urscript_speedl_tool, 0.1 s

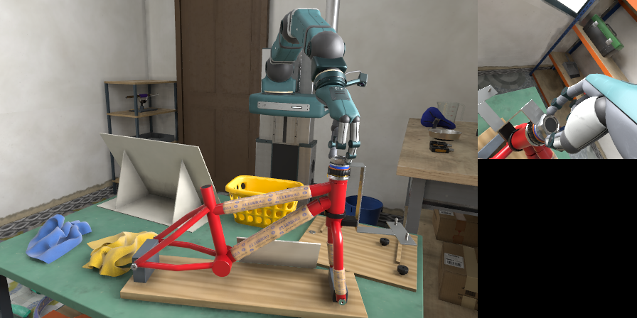R 205 165 664, 0 100 0, 3 0 -100, 13, tips 6 26 124, 25 63 125, 6 44 70. Base. Camera 1234, 0 26 97, 100 -2 0

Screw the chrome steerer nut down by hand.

speedl(in_tool([0.000, 0.000, 0.000, 0.00, 0.00, 0.00]), a=5)
rq_move(255)
set_thumb([0.000, 0.000, 0.000])
set_index([-0.020, 0.002, 0.007])
set_middle([0.000, 0.000, 0.000])
set_base([0.000, 0.000, 0.00])
